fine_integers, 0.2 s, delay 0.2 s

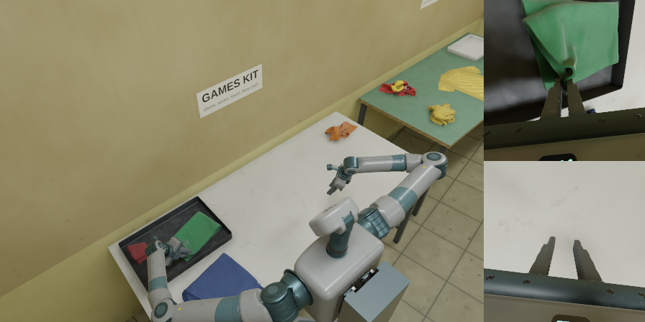R 448 -482 170, 35 1 -94, 48 -86 17, 38. L 695 283 51, 12 -57 -82, 14 -80 58, 11. Base. Camera -297 600 1625, 59 -41 -70, -62 -78 -6
44772,-48174,17000,29049,7900,5200,3766,69540,28258,5070,25180,2286,897,1085,0,0,0

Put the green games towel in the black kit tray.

44775,-48172,16991,29050,7900,5199,3766,69328,28322,4038,25030,2480,882,873,2,10,0
